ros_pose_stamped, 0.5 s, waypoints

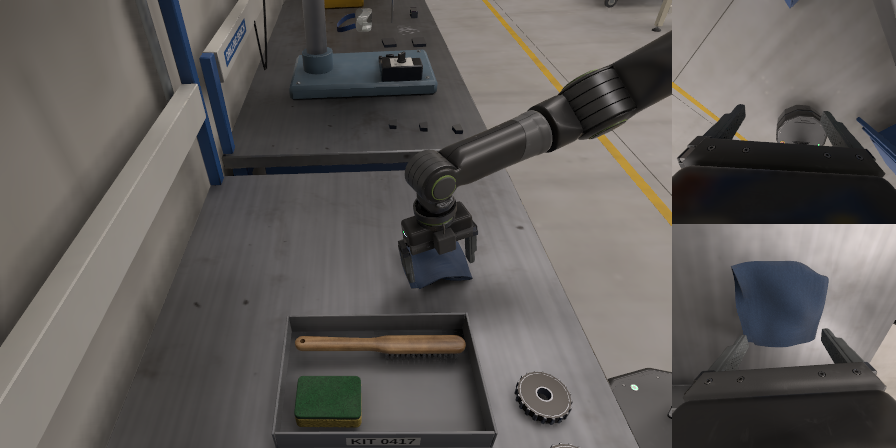R 484 -557 938, -15 9 -99, -85 50 17, 106. L 642 233 994, 0 0 -100, 0 -100 0, 110. Camera 1010 -242 1547, -50 -57 -65, -72 69 -5
right_pose: {position: {x: 0.4840, y: -0.5570, z: 0.9379}, orientation: {x: 0.492, y: -0.866, z: -0.073, w: 0.042}}
right_gripper: {position: 0.1064}
left_pose: {position: {x: 0.6424, y: 0.2334, z: 0.9944}, orientation: {x: -1.000, y: 0.000, z: 0.001, w: 0.001}}
left_gripper: {position: 0.1100}

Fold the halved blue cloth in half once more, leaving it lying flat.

right_pose: {position: {x: 0.4950, y: -0.5948, z: 0.9538}, orientation: {x: 0.480, y: -0.877, z: -0.031, w: 0.018}}
right_gripper: {position: 0.0509}
left_pose: {position: {x: 0.6410, y: 0.2336, z: 0.9950}, orientation: {x: -1.000, y: 0.000, z: 0.001, w: 0.001}}
